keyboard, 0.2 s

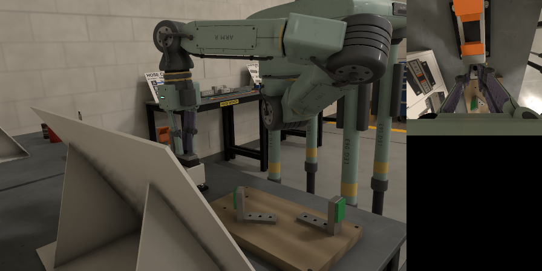R -59 187 664, 0 100 0, 82 0 57, 14. Base. Camera 315, -2 24 97, 100 7 0

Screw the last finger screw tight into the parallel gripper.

> q2
